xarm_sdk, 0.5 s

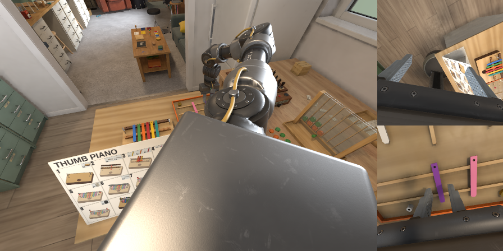R 252 -750 848, 0 0 -100, 75 66 0, 32. L 624 108 1250, 0 0 -100, 0 -100 0, 110. Head -66 52. Camera 80 -69 1467, 25 -56 -79, -91 -41 0
right.set_servo_cartesian([251.9, -750.2, 848.3, 180.0, 0.0, 131.6])
right.set_gripper_position(248)
left.set_servo_cartesian([623.8, 107.7, 1249.7, -180.0, 0.0, 0.0])
left.set_gripper_position(850)
head.move(-66.1, 51.9)

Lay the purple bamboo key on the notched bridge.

right.set_servo_cartesian([248.0, -754.5, 833.1, 179.9, 0.0, 129.6])
right.set_gripper_position(224)
left.set_servo_cartesian([624.1, 108.1, 1249.4, -180.0, 0.0, 0.0])
head.move(-65.9, 51.9)
